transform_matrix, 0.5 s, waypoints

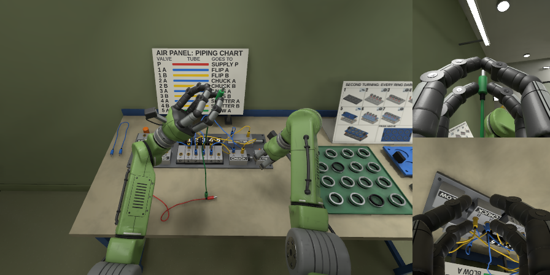R 579 -220 151, 26 16 -95, -54 84 0, 21, tips 18 -19 147, 18 18 147, -18 18 147, -18 -19 147. L 507 -11 487, 13 -71 69, -97 -25 -7, 0, tips 18 6 146, 18 -7 146, -18 -9 147, -18 15 147. Base. Head 0 46. Camera 114 0 749, 70 0 -72, 0 -100 0
right matrix: -0.799 -0.542 0.262 0.579 -0.516 0.840 0.164 -0.220 -0.309 -0.004 -0.951 0.151; gripper: 0.021; thumb: 0.018 -0.019 0.147; index: 0.018 0.018 0.147; middle: -0.018 0.018 0.147; ring: -0.018 -0.019 0.147
left matrix: -0.223 -0.966 0.133 0.507 0.659 -0.250 -0.709 -0.011 0.718 -0.070 0.693 0.487; gripper: 0.000; thumb: 0.018 0.006 0.146; index: 0.018 -0.007 0.146; middle: -0.018 -0.009 0.147; ring: -0.018 0.015 0.147
base: 0.000 0.000 0.000
head: 0.000 0.798

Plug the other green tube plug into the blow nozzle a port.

right matrix: -0.746 -0.623 0.235 0.562 -0.593 0.782 0.190 -0.221 -0.302 0.003 -0.953 0.129; thumb: 0.018 -0.018 0.147; middle: -0.018 0.019 0.147
left matrix: -0.255 -0.952 0.172 0.555 0.649 -0.300 -0.700 -0.040 0.717 -0.067 0.694 0.487; gripper: 0.001; thumb: 0.018 0.003 0.145; index: 0.018 -0.002 0.144; middle: -0.018 -0.003 0.144; ring: -0.018 0.005 0.143
